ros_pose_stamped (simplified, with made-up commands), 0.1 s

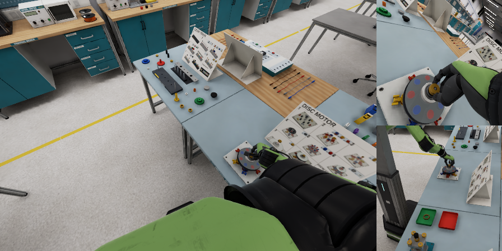R 256 -474 102, -2 0 -100, 62 -78 -1, 11, tips 15 31 123, 31 62 126, 6 52 121, -10 43 55. Base. Head -22 56. Camera 113 -30 840, 52 -21 -83, -38 -93 0
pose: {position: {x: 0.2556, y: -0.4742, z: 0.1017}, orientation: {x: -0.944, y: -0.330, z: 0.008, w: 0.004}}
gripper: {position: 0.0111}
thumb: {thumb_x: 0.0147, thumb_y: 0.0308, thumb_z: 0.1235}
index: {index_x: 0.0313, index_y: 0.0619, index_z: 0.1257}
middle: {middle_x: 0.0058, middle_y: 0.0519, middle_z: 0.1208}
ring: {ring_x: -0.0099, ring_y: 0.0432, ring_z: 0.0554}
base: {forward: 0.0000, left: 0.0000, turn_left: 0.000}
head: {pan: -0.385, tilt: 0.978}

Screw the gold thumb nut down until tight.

pose: {position: {x: 0.2621, y: -0.4674, z: 0.1025}, orientation: {x: -0.942, y: -0.335, z: 0.003, w: 0.006}}
gripper: {position: 0.0002}
thumb: {thumb_x: 0.0303, thumb_y: 0.0609, thumb_z: 0.1095}
index: {index_x: 0.0191, index_y: 0.0355, index_z: 0.1136}
middle: {middle_x: 0.0058, middle_y: 0.0493, middle_z: 0.1186}
ring: {ring_x: -0.0099, ring_y: 0.0432, ring_z: 0.0553}
head: {pan: -0.387, tilt: 0.978}
